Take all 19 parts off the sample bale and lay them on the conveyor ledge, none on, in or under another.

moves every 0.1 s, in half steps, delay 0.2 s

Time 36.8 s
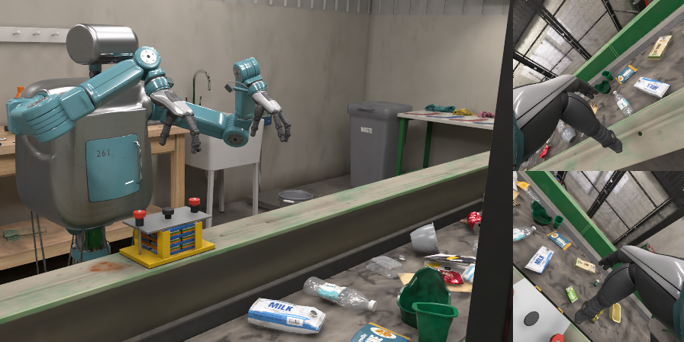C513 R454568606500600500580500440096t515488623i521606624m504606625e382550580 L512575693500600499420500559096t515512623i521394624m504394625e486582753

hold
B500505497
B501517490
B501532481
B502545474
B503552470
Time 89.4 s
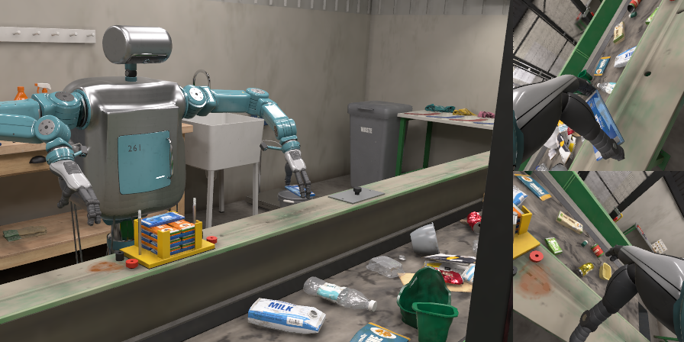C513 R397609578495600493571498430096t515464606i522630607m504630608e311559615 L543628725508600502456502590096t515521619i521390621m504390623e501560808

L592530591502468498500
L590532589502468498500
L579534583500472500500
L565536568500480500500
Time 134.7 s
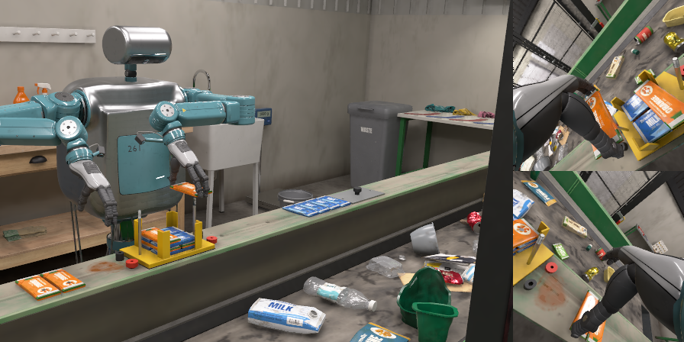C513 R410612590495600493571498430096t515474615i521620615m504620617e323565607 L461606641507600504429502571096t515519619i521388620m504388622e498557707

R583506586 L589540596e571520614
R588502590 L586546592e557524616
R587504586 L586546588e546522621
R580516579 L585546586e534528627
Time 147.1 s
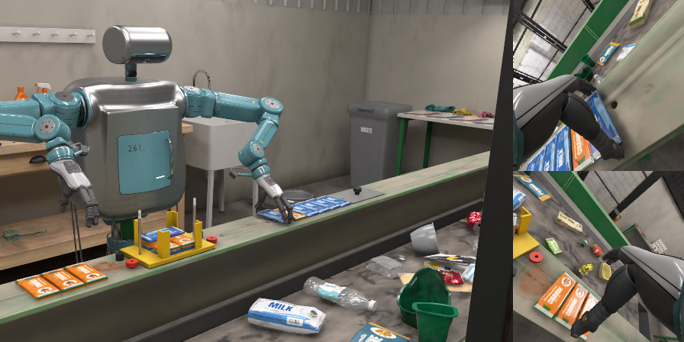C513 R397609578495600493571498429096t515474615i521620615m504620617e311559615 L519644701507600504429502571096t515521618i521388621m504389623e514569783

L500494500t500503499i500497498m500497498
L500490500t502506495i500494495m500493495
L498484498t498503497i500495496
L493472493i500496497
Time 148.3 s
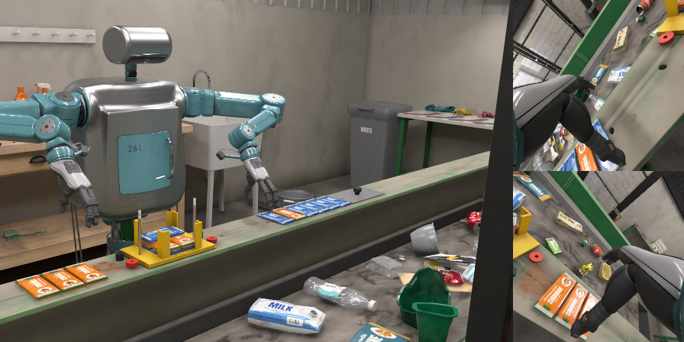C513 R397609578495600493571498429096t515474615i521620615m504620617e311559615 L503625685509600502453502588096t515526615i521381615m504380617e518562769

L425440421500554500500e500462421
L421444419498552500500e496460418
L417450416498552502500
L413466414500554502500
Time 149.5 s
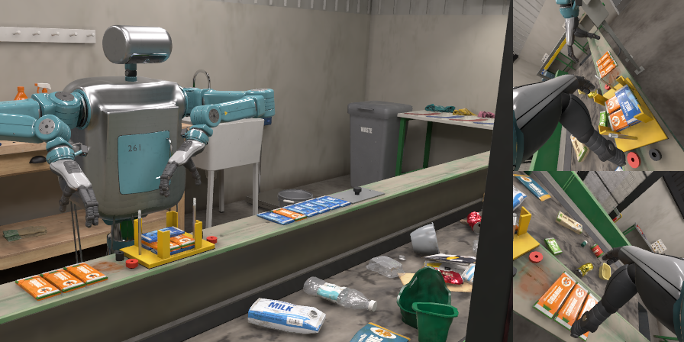C513 R397609577495600493571498429096t515474615i521620615m504620617e311559615 L447606633505600494562502579096t515526615i521381615m504380617e501556711

L487568492e486534486
L498570502e496532497
L499568504e498534500
L499568504e496538501
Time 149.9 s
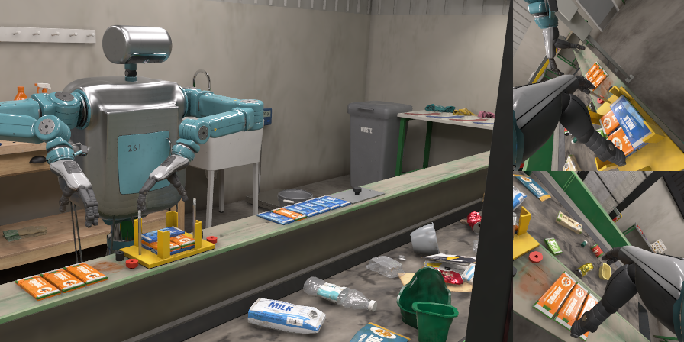C513 R397609578495600493571498429096t515474615i521620615m504620617e311559615 L441619628505600493571502570096t515526615i521381615m504380617e497563706

L500568502e494536501
L498556502
R500500500 L498542502
L498522500
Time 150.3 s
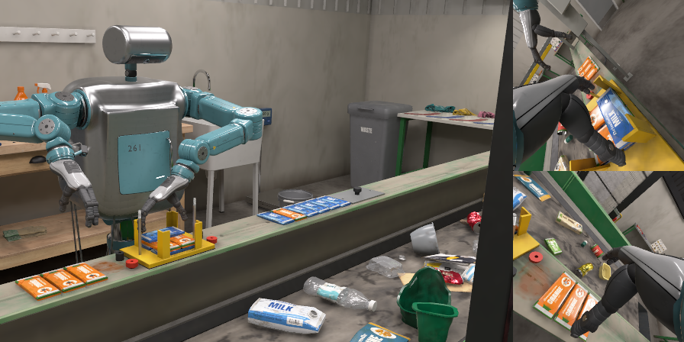C513 R397609578495600493571498429096t515474615i521620615m504620617e311559615 L441633629505600493571502571096t515526615i521381615m504380617e496571706

L500508500
Li500499500
hold
hold
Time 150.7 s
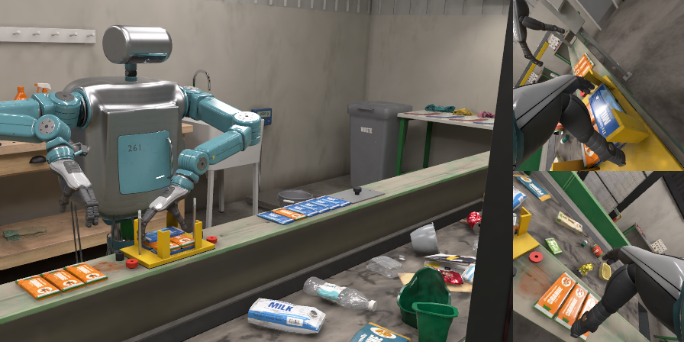C513 R397609577495600493571498429096t515474615i521620615m504620617e311559615 L440637629505600492571502571096t515526615i521380615m504380617e495573706

L502502500t500496503i500505504m500505504
Lt500495503
Li500506504m500506504
Li500508504m500506503
Lt500499501i500507504m500506503
Li500501500m500506503
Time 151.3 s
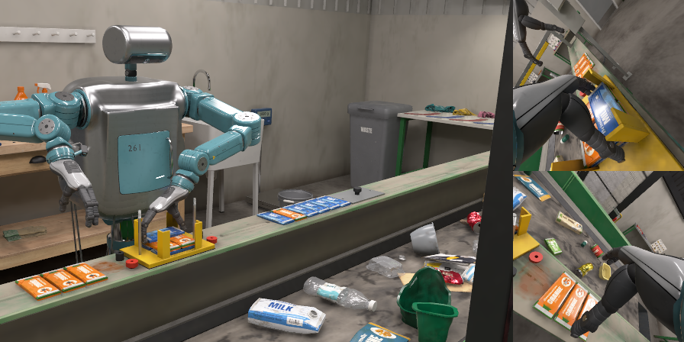C513 R397609578495600493571498429096t515474615i521620615m504620617e311559615 L441637629505600492571502571096t515522617i521385619m504385621e495573706

Lt500503498m500505503
Lt500497501i500503501m500500499
Lt500493503i500506503m500501499
Li500507503m500502499
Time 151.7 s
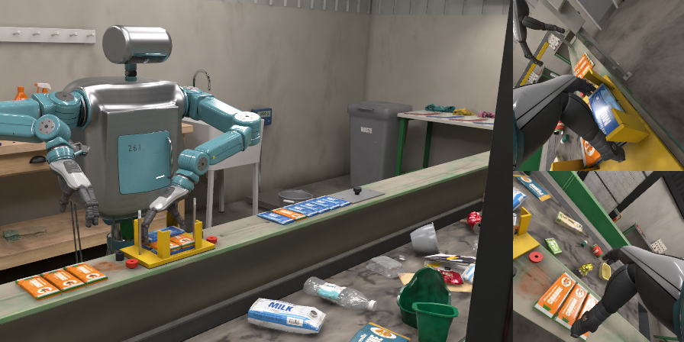C513 R397609578495600493571498429096t515474615i521620615m504620617e311559615 L441637629505600492571502571096t516523617i521388620m504390624e495573706

Lt500495502m500504501
hold
hold
L500494500
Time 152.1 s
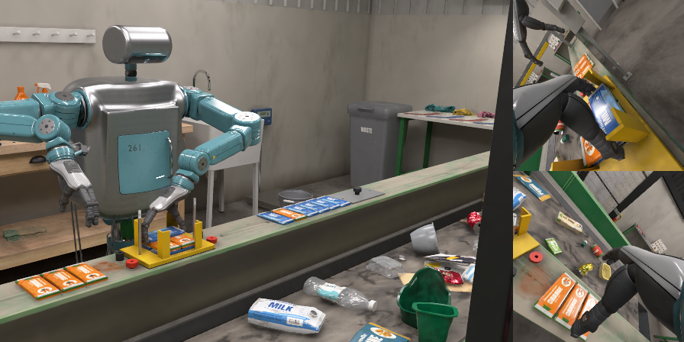C513 R397609578495600493571498429096t515474615i521620615m504620617e311559615 L441637629505600492571502571096t516520619i521389621m504390623e495573706

L500484500
L500468500
L500452500
L498432498
L500416498e506450497
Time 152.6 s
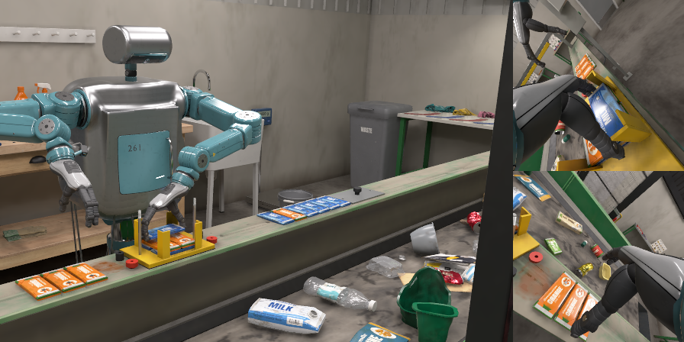C513 R397609577495600493571498429096t515474615i521620615m504620617e311559615 L441632629505600492571502571096t516520619i521389621m504390623e496569706

L502408502502498502500t498497501m500504501e508444503
L509408507502494502500e511446511
L536424528500480500500e531448536
L565448552500464500500e551450566
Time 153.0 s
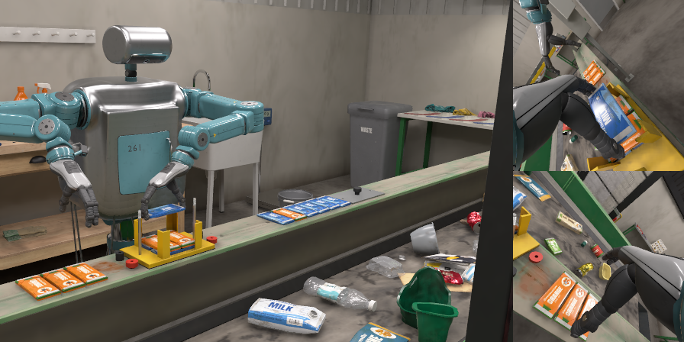C513 R397609577495600493571498429096t515474615i521620615m504620617e311559615 L441615629504600493570502571096t516520619i521389621m504390623e498559707

L589478569500450500500e559464587
L600496574500444500500
L601506580502440500500t500498501
L597510582502440500500
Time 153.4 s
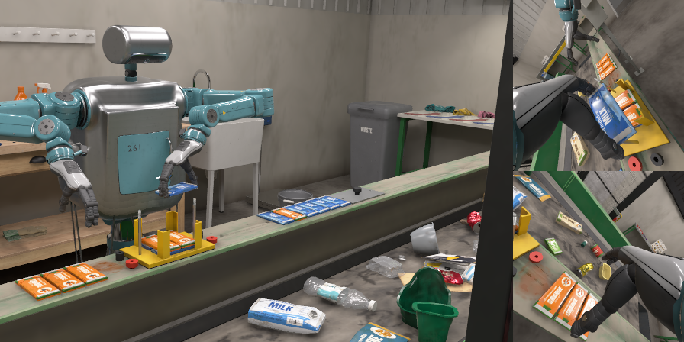C513 R397609578496600493571498429096t515474615i521620615m504620617e311559615 L456606640507600494547502588096t515520619i521389621m504390623e510551724

L595520585502440500500
L593534585502438500500
L587550582500438500500e516526583
L581564581500440500500
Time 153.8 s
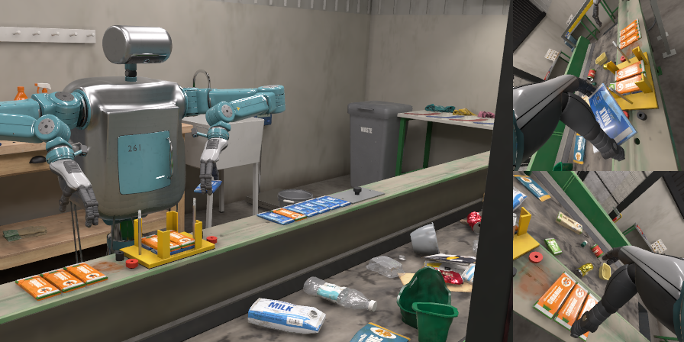C513 R397609578496600493571498429096t515474615i521620615m504620617e311559615 L479610660508600498499502600096t515521618i521390621m504391623e517554745

L577574579502440500500
L574580577502440500500
L570580576502442500500
L568576574502446500500e494536551
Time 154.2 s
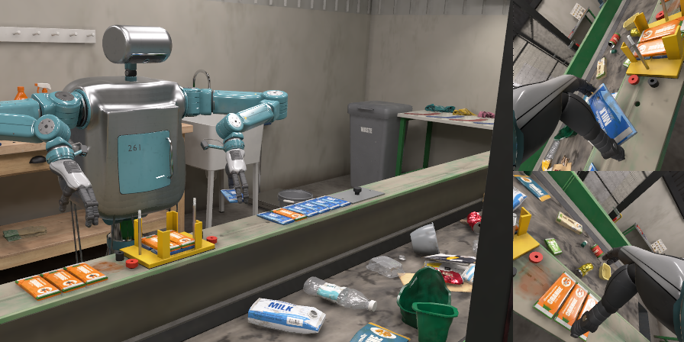C513 R397609578496600493571498429096t515474615i521620615m504620617e311559615 L493622675508600501462502592096t515521618i521390621m504391623e519562760

L560568563500458498500e493526541
L550560548500470498500i499504502
L535548534502484500500
L523536523
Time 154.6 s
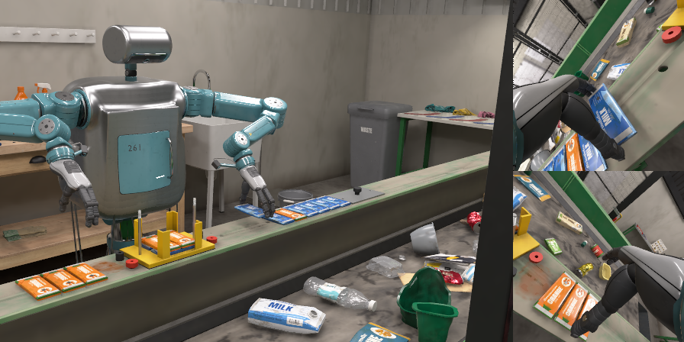C513 R397609578495600493571498429096t515474615i521620615m504620617e311559615 L508639690507600504431502572096t515521618i521390622m504391623e517569769

L514524514
L507516509
hold
hold
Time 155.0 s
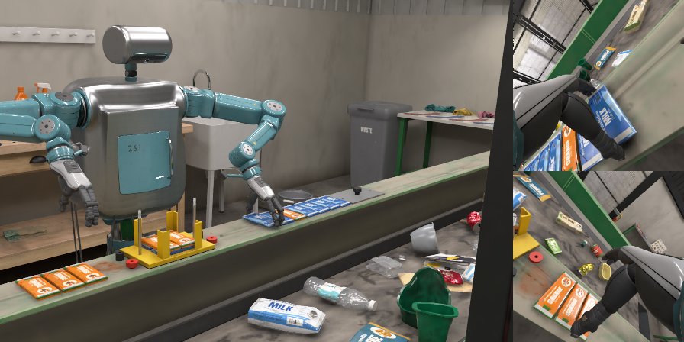C513 R397609578495600493571498429096t515474615i521620615m504620617e311559615 L512644693507600505429502570096t515521618i521389622m504391623e517571773

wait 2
L500500500t497497501i500503501m500502501
L500498500t500499500i500501500m500501500
Lt500501500i500499500m500499500
L502498500t501502499i500499499m500499499
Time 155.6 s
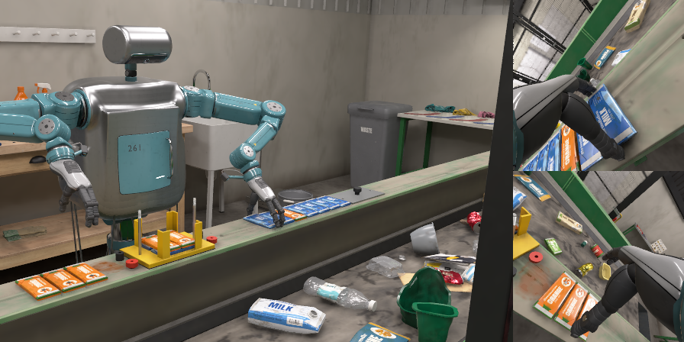C513 R397609578495600493571498429096t515474615i521620615m504620617e311559615 L512645694507600505429502570096t514521618i521389622m504390623e516571773

L502496500t500502499i500499499m500498499
L500494500t500503498i500498498m500498498
L500490500t500505496i500492495m500493495
L498482500t502505496i500492495m500492495
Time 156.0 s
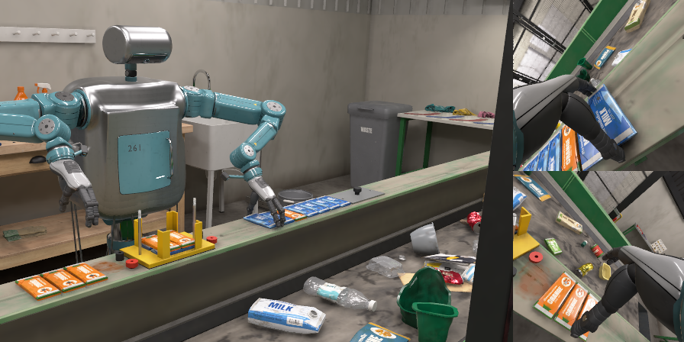C513 R397609578495600493571498429096t515474615i521620615m504620617e311559615 L512644694507600505429502570096t515524617i521388621m504388623e517571773

L493470495t498501499m500493496
L482460484t500499500i500498498
L463450466e509482459
L447446450e512482432
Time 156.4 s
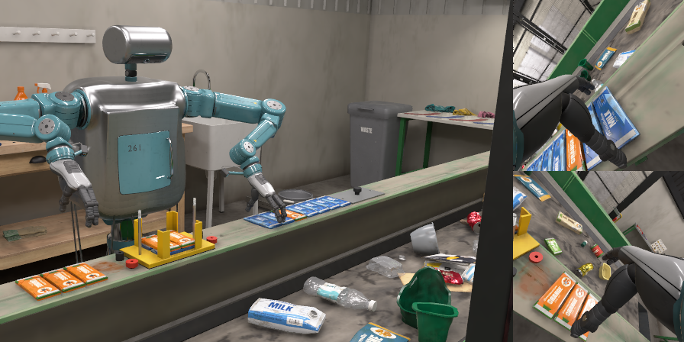C513 R397609578495600493571498429096t515474615i521620615m504620617e311559615 L511639693507600505429502570096t515528614i521380616m503381617e517569772

L433446430e510486404
L423452419500500500500e501490381
L419456414e490490372
L419458414e478488372
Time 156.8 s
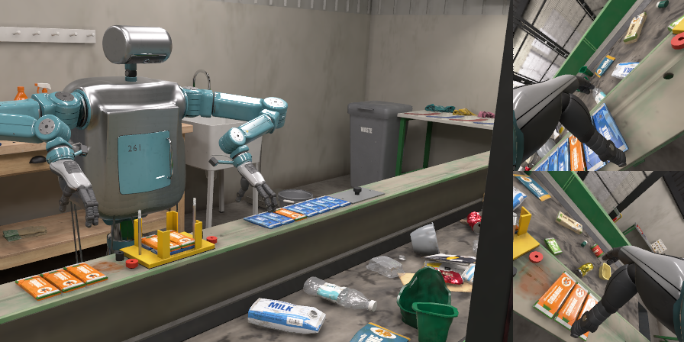C513 R397609578495600493571498429096t515474615i521620615m504620617e311559615 L499628681507600505429502570096t516526615i521380615m503380617e518566753

L416458412e466488373
L414460410e454486377
L414460410e443484382
L414464410e434486391
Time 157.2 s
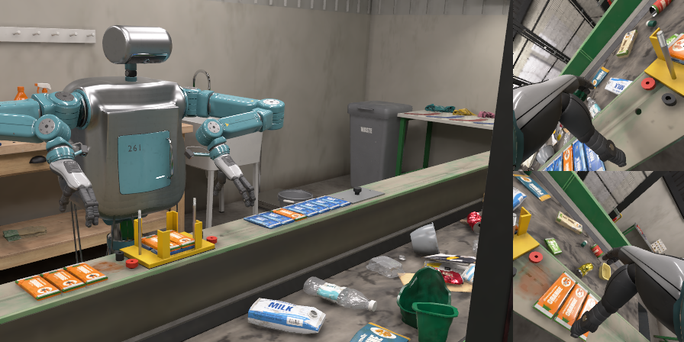C513 R397609578495600493571498429096t515474615i521620615m504620617e311559615 L479618661507600505429502570096t516526615i521380615m504380617e511563726

L412476408e425492399
L411488404e416498406
L414498406e411502417
L421508415498502500500e413508430
